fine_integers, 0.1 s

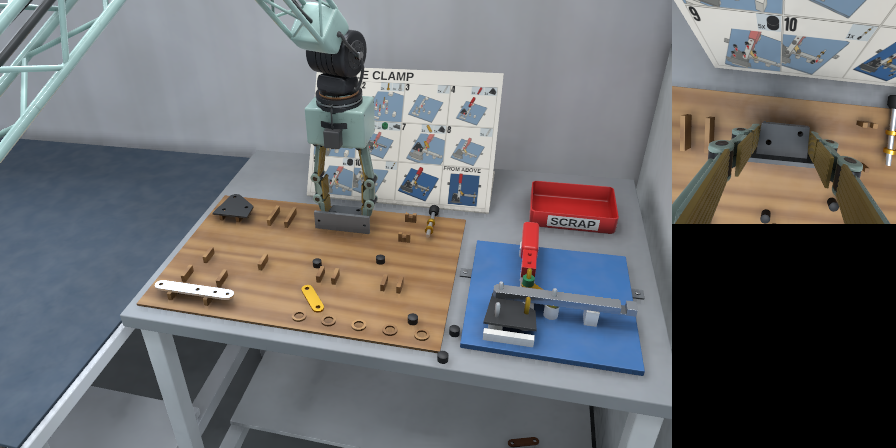R 605 -702 42, 0 0 -100, -57 -82 0, 77. Base. Camera -472 -406 744, 81 -20 -55, -28 -96 -6
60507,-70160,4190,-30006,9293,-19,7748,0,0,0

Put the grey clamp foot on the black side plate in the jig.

60507,-70157,4391,-30011,9294,-31,6787,-2,-3,0
